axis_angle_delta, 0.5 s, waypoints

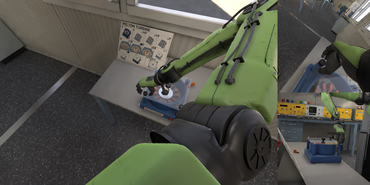R 373 -294 174, 1 -1 -100, 85 52 0, 40, tips 15 19 124, 24 74 125, 6 75 126, -10 40 66. Base. Head -37 57. Camera 106 -42 747, 43 -33 -84, -61 -80 0

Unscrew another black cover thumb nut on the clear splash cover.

position: 0.0 0.0 0.1; rotation: -0.04 0.13 -0.99 35.3; gripper: 4.0; thumb: 0.0 0.0 0.0; index: 0.0 -0.1 0.0; middle: 0.0 0.0 0.0; ring: 0.0 0.0 0.0
base: 0.0 0.0 0.0
